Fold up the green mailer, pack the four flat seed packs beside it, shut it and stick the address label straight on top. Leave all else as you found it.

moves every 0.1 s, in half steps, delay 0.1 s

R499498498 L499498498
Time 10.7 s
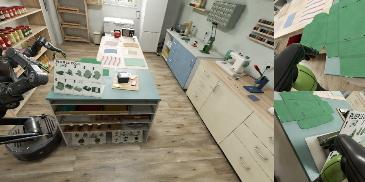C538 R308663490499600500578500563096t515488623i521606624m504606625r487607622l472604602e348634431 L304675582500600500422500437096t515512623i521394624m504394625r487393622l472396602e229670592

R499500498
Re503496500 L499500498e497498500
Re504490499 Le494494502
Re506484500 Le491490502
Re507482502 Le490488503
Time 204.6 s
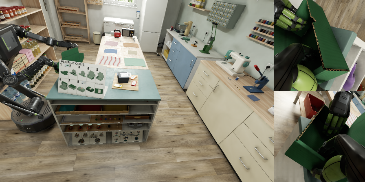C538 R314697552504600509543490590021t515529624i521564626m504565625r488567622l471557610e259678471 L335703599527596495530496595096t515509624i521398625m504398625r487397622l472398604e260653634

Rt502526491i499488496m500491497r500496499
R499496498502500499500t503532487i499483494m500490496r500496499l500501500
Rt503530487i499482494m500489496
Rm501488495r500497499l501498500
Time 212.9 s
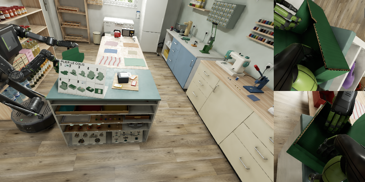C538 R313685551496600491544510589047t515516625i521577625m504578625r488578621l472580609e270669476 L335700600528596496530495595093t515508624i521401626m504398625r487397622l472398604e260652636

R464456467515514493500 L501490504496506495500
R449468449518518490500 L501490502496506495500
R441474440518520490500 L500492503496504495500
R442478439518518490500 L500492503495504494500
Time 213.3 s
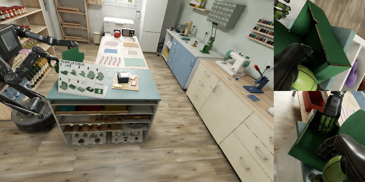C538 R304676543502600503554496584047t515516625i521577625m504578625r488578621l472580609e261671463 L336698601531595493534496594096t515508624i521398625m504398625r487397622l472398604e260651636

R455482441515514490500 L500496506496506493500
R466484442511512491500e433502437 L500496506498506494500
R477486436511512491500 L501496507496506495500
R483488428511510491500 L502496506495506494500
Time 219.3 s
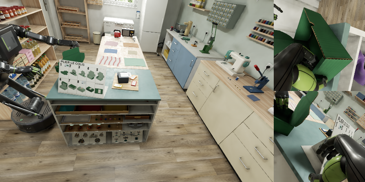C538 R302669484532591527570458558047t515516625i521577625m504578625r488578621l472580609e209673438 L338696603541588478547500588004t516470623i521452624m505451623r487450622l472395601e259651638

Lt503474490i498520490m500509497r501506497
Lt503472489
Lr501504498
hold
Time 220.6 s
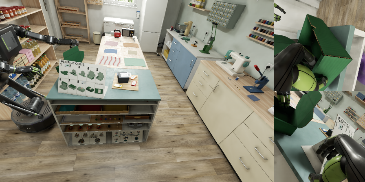C538 R302669484532591527570458558047t515516625i521577625m504578625r488578621l472580609e209673438 L338690603541588478547500588004t516471623i521453625m507452625r487452622l472395601e259649639

L496490501
L496496501
hold
hold
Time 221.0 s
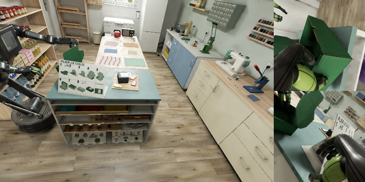C538 R302669484532591527570458558047t515516625i521577625m504578625r488578621l472580609e209673438 L338689603541588478547500588004t516471623i521453625m508452625r487452622l472395601e259649639

L498494501496500501500i497520489m497509494r501504498
L500492503494500502500
L498486504491500505500
L497482503488500505500
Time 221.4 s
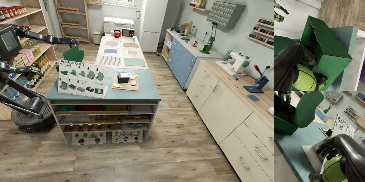C538 R302669484532591527570458558047t515516625i521577625m504578625r488578621l472580609e209673438 L338688603540588476547502588003t516471623i521453625m507452625r487452622l472395601e260648639

L498482501487502506500
L500484503487500506500
L498484504487500506500
L497484503488500505500
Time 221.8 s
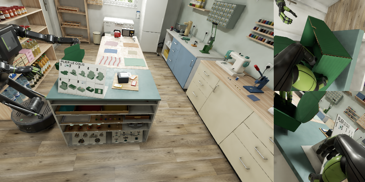C538 R302669484532591527570458558047t515516625i521577625m504578625r488578621l472580609e209673438 L338685603536588468547512588003t516471623i521453625m507452625r487452622l472395601e262645636

L496486501491500505500m498510494
L497490503493500504500
hold
hold
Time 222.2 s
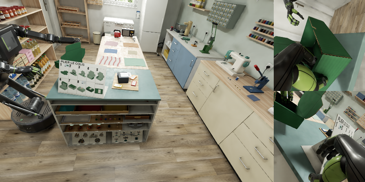C538 R302669484532591527570458558047t515516625i521577625m504578625r488578621l472580609e209673438 L338683603533586462546521586003t516471623i521453625m504453625r487452621l472395601e264642634

hold
L483498501500496500500
L467496502500494500500
L451494505502492499500
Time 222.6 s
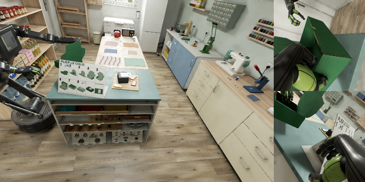C538 R302669483532591527570458558047t515516625i521577625m504578625r488578621l472580609e209673438 L336683603533587463545520587003t516471623i521453625m504453625r487452621l472395601e260648640

L440492504502488499500
L430492502502486499500e431546567
L429490500500488497500
L429490500499488498500
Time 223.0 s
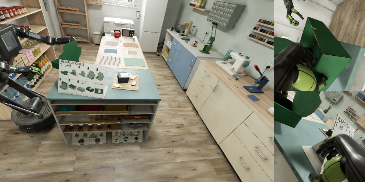C538 R302669484532591527570458558047t515516625i521577625m504578625r488578621l472580609e209672438 L323681603538587468536518591003t516471623i521453625m504453625r487452621l472395601e245659654

L430492502500488500500
L430492502502488499500
L432492500502488499500
L432492500502488499500
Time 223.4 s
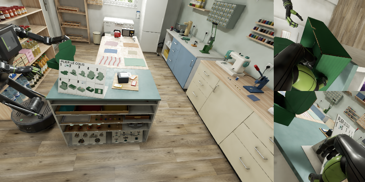C538 R302669484532591527570458558047t515516625i521577625m504578625r488578621l472580609e209672438 L308680604542587474527516595003t516471623i521453625m504453625r487452621l472395601e230663664

L431492499500486497500
L433492499500486497500
L435492501500488500500
L436492502500488500500
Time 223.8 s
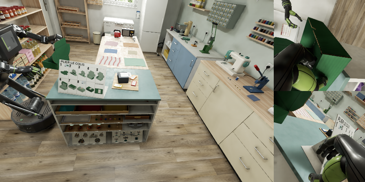C538 R302669484532591527570458558047t515516625i521577625m504578625r488578621l472580609e209672438 L294679604546587480517514597003t516471623i521453625m504453625r487452621l472395601e216662671

L436492502502488499500e439474534
Re503504503 L444492503502490499500
L459494501500492500500
L476496500
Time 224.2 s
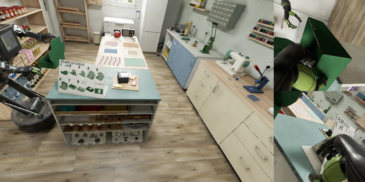C538 R302669484532591527570458558047t515516625i521577625m504578625r488578621l472580609e209673438 L281677604548587485509513599003t516471623i521453625m504453625r487452621l472395601e205658677

Lt501472490i497521489r501502499
hold
hold
hold
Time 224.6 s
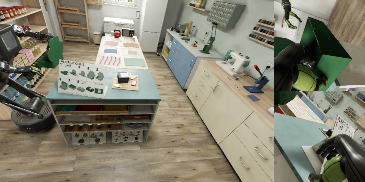C538 R302669484532591527570458558047t515516625i521577625m504578625r488578621l472580609e209673438 L280677604548587485508513599003t516472623i521453624m504453625r488452622l472395601e204657677

hold
L500498500
hold
hold
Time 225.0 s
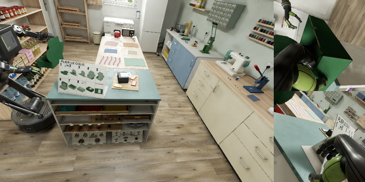C538 R302669484532591527570458558047t515516625i521577625m504578625r488578621l472580609e209673438 L280677604548587485508513599003t515472624i521454624m504453625r488452622l472395601e205657677

hold
B500499500
B500495500
L500498500t503471489m501510493r500501499 B500489500
R499500496 B499482500
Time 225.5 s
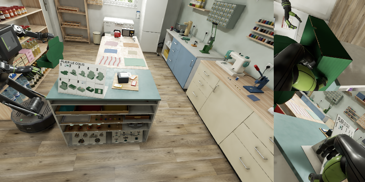C538 R302669483532591527570458558047t515516625i521577625m504578625r488578621l472580609e209673436 L280677603548587485508513599003t515472624i521454624m504453625r488452622l472395601e205657675

B499476500
B499470500
B499465500
B499460501
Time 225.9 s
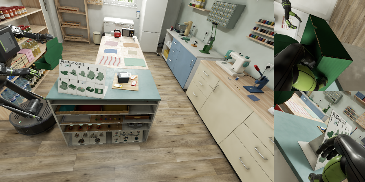C538 R303669473532591527570458558047t515516625i521577625m504578625r488578621l472580609e210673428 L282677594548587485508513599003t515472624i521454624m505453624r487451621l472395601e206657666

B499455501
B499450500
B499446500
B499443501
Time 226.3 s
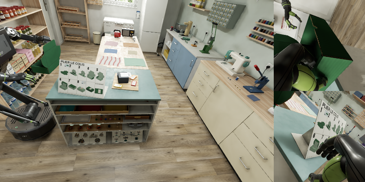C538 R307669451532591527570458558047t515516625i521577625m504578625r488578621l472580609e214673402 L285677572548587485508513599003t515472624i521454624m505453624r487451621l472395601e210657641

B499440501
Lm500511493 B498438500
B498436500
B498435501
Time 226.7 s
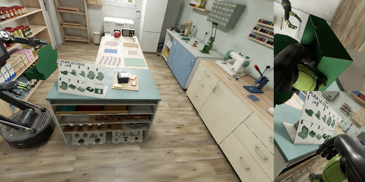C538 R311669425532591527570458558047t515516625i521577625m504578625r488578621l472580609e219673375 L289677545548587485508513599003t515472624i521454624m504453624r488451621l472395601e214657614

B499435501
B499434500
B498435500
B498437501
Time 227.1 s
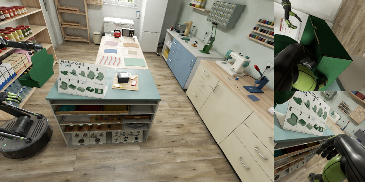C538 R316669396532591527570458558047t515516625i521577625m504578625r488578621l472580609e223673347 L293677516548587485507513599003t515472624i521454624m504453624r488451621l472395601e218657586

B499438501
B499440500
B498444500
B498448501
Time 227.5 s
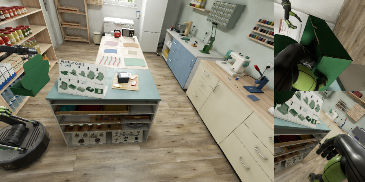C538 R320669369532591527570458558047t515516625i521577625m504578625r488578621l472580609e227673321 L297677489548587486507513599003t515472624i521454624m504453624r488451621l472395601e222657560

B499451501
B499456500
Lt504471489r500501500 B499461500
B499467500
